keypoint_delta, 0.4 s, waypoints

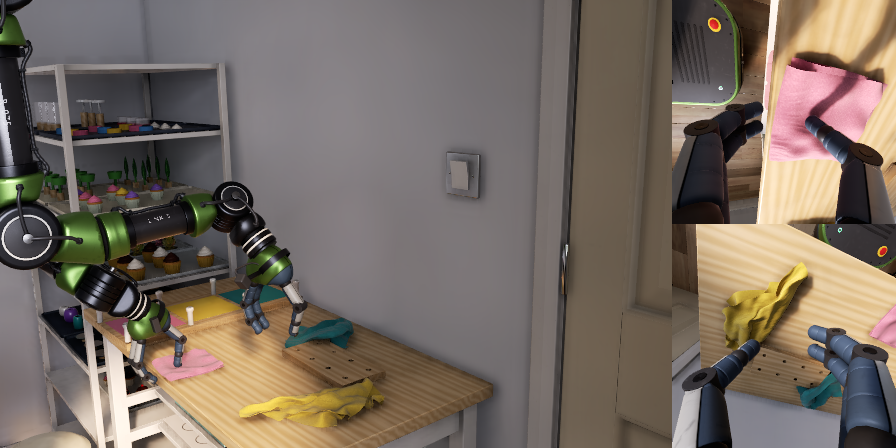R -121 441 1159, 7 100 6, -88 3 47, 53, tips 0 -35 146, 12 34 147, -12 34 147. L -384 593 1323, 15 98 14, 75 -21 63, 46, tips 0 32 145, 12 -31 147, -12 -31 146. Base. Camera 1383, -1 21 98, 100 3 0

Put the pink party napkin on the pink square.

R500500500504500498496501502t500500499i500501500m500501500 L489508490516487514526499523t500499500i500500500m500500500
